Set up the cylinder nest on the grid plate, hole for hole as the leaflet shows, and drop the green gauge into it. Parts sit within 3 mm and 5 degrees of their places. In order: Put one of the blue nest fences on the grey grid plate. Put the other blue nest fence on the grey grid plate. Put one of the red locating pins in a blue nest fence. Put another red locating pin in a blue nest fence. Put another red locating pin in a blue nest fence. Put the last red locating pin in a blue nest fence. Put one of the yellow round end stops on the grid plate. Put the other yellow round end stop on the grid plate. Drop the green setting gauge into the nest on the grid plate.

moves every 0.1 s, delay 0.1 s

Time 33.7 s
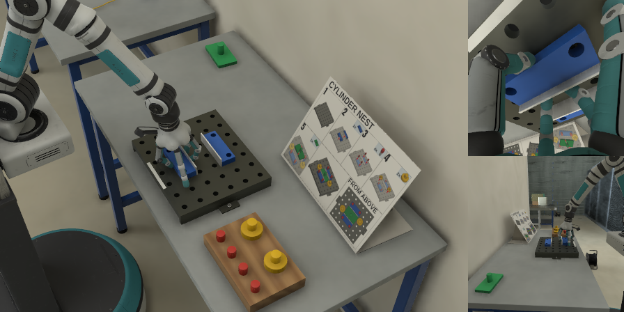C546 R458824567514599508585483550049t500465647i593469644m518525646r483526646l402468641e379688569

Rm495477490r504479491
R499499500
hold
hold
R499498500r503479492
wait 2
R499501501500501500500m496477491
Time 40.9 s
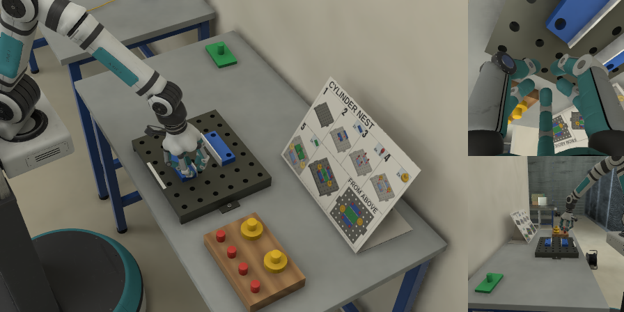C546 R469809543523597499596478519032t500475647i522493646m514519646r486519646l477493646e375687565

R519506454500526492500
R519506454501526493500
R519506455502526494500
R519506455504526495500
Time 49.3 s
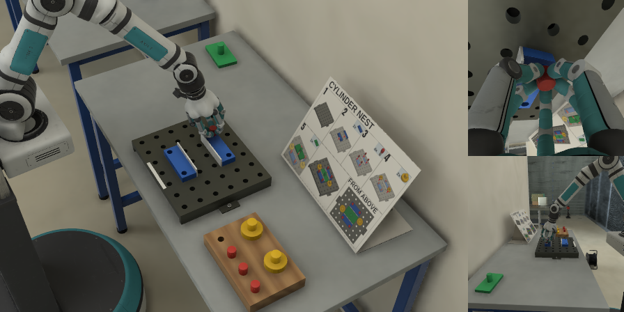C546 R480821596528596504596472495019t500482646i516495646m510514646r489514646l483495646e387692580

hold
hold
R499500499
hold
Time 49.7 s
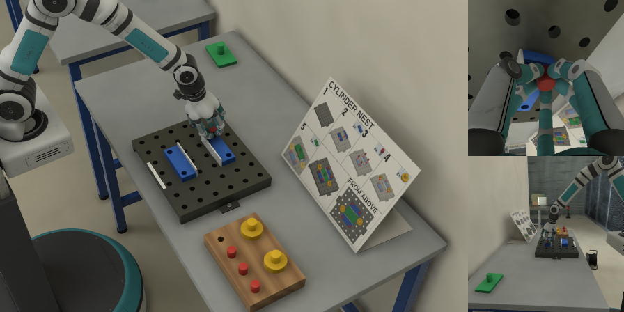C546 R480822596528596504596472495019t500482646i516495646m510514646r489514646l483495646e389693580

Rt500512493i484503491m492488492r510487491l516505490
Rt500504498i494501497m497496498r504496497l506502497
Rt500499500i501500500m500501500r499500500l499500500
hold
Rt500499500m500500499r499500500
Ri501500500m500500499r500500499l499500500
Rt500497500i502499500m502502500r499502500l497499500
Rt500494499i506498499m504505500r497505499l494498499
Rt500495500i506498500r497505500l495498500
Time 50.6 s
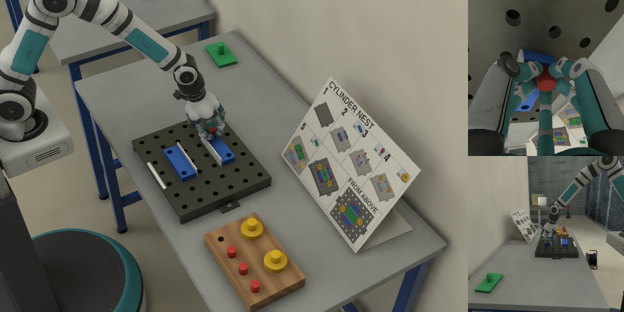C546 R480822596528596504596472495025t500479647i518494647m512516646r488516646l481494647e389693580

Ri504498500m502502500r498503500l497499500
R499498499m501501501
R499493500
R500487498
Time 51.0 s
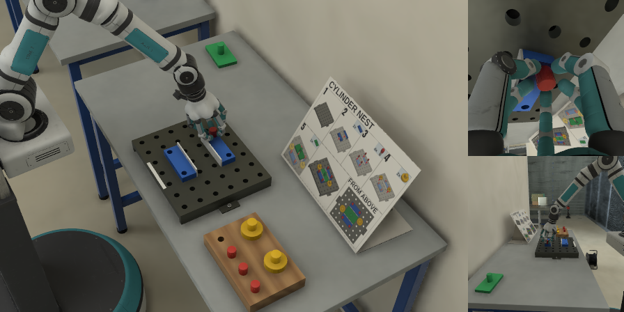C546 R480822596528596504596472495034t500476646i524492646m515520646r485520646l476493646e388693580

R501481491500502499500
R502479480500505499500
R503486466501510499500
R505494454501513499500
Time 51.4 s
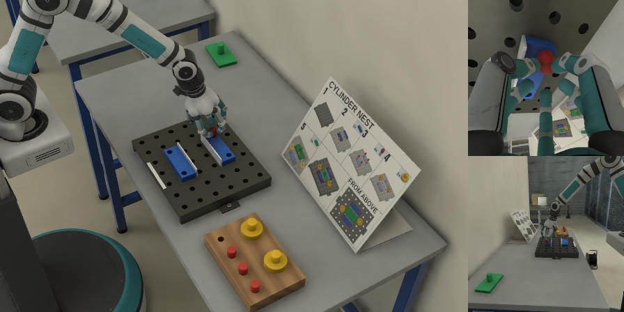C546 R481815592529596503595471492035t500475647i524492646m515521647r485520646l476493646e384690578

R506499448501515499500
R507499448502515499500
R506499448502515498500
R505498448501515498500
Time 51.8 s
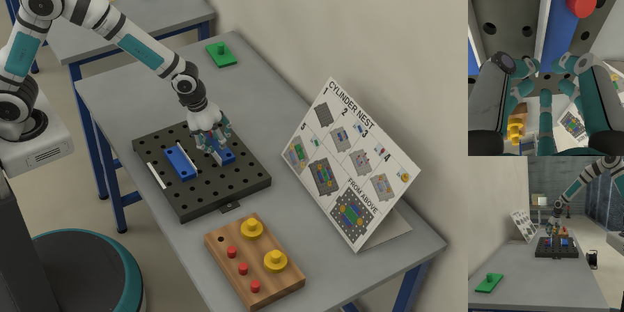C546 R484814571531595499591471472035t500475647i524492646m515521647r485520646l476493646e385690572

R506498448501515498500
R506499448501515498500
R506500448501515498500
R506500449501515498500
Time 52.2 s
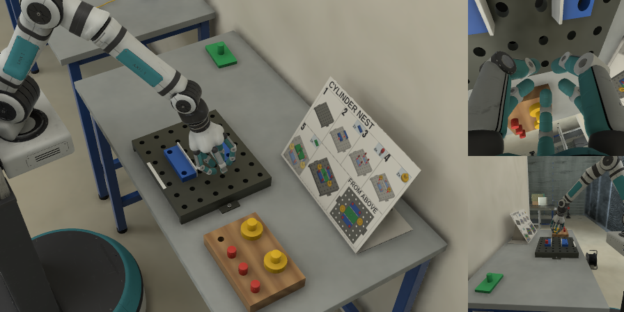C546 R487813549532594495582469451035t500475647i524492646m515521647r485520646l476493646e387692565

R506500449501515498500
R505500449502514498500
R505500449502514498500
R505501448501515498500
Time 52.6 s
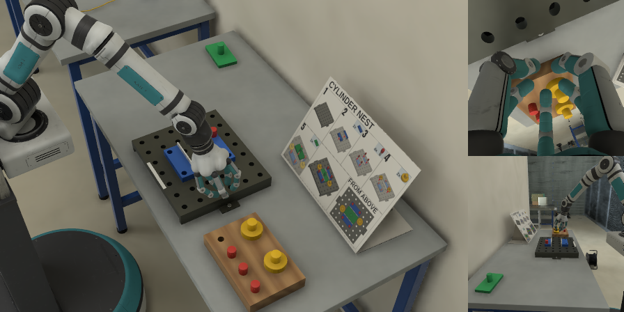C546 R490814526533594490568469434035t500475647i524492646m515521647r485520646l476493646e391695558

R506502449501515498500
R506501449501515498500
R506501450501514498500
R505501453501513498500
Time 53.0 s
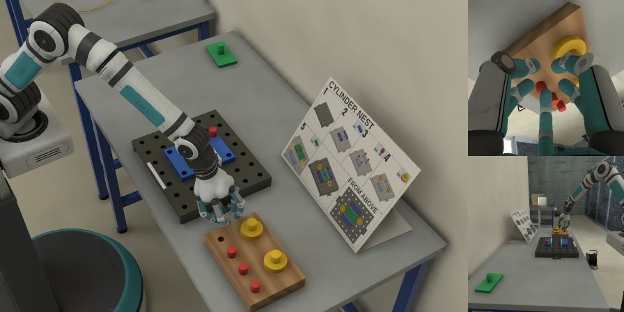C546 R494815504532593486551470420035t500475647i524492646m515521647r485520646l476493646e395701549

R504501463501511498500
R502500475501508499500
R501499488500504499500
hold
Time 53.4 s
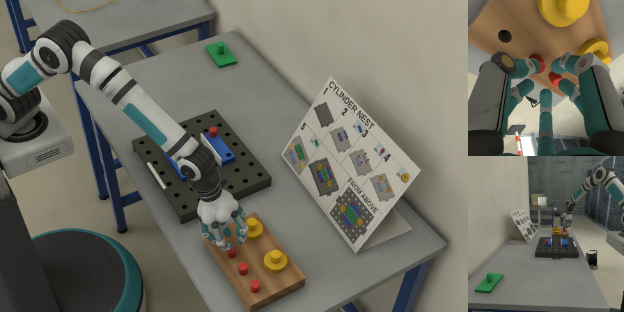C546 R496816487532593483537471412035t500475647i524492646m515521647r485520646l476493646e399706542

hold
hold
hold
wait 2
R498498502
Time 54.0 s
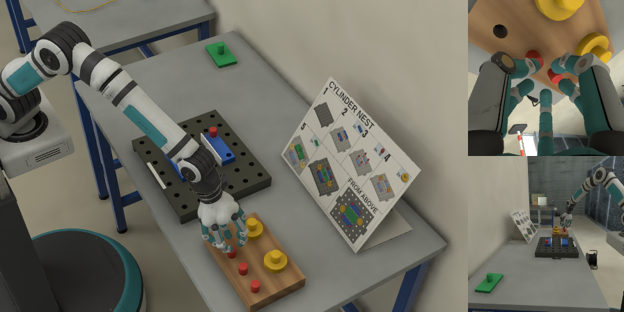C546 R496816486532593482536470412035t500475647i524492646m515521647r485520646l476493646e399707542

hold
hold
R499499500
hold
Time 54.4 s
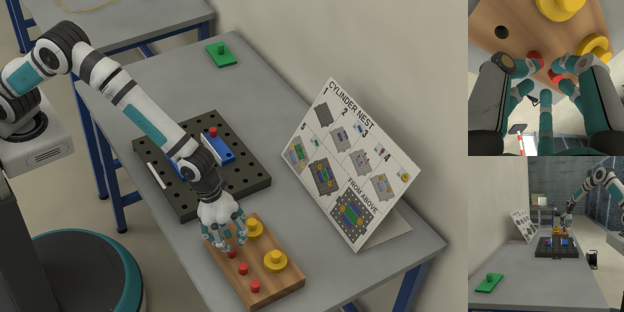C546 R496815487532593482536470412035t500475647i524492646m515521647r485520646l476493646e399706542

R499502500
R499508500
R499516500
R499521500
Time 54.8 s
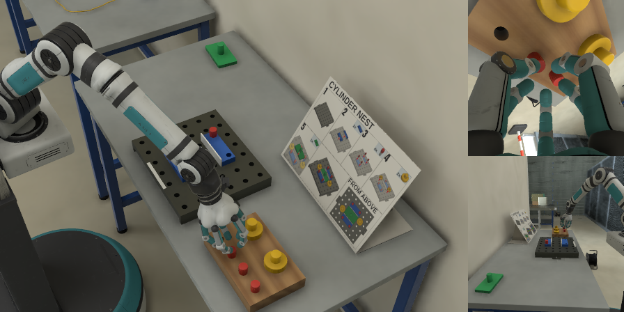C546 R496818486532593482536470412035t500475647i524492646m515521647r485520646l476493646e399707541

R499520501
R499515501
R499508501
hold
